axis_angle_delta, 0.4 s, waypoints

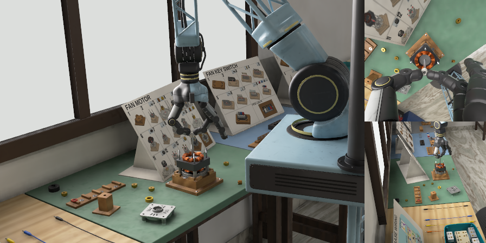R 527 -268 980, 0 0 -100, -87 -49 0, 7, tips 0 -18 158, 30 101 173, 0 13 161, -30 101 173. Base. Camera -184 1257 1524, 42 -86 -29, -90 -42 -6

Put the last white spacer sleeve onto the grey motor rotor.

position: 0.0 0.0 -0.4; rotation: -0.11 0.11 -0.99 0.4; gripper: 0.0; thumb: 0.0 0.4 -0.2; index: 0.0 0.0 0.0; middle: 0.0 -0.6 -0.3; ring: 0.0 0.0 0.0
base: 0.0 0.0 0.0
